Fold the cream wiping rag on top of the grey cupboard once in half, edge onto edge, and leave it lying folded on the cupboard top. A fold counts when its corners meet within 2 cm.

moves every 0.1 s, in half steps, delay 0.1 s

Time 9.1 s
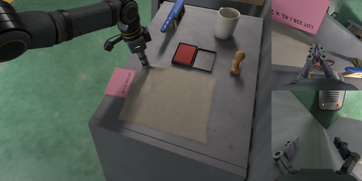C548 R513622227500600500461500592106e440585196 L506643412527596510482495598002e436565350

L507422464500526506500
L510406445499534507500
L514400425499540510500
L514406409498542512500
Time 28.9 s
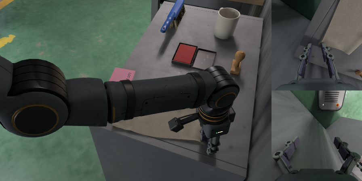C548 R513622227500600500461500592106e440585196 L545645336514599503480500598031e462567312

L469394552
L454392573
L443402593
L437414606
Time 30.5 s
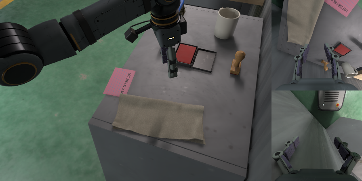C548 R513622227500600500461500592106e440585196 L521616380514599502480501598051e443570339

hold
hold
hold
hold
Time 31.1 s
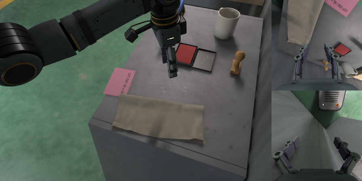C548 R513622227500600500461500592106e440585196 L521616380514599502479501598051e443570339

done
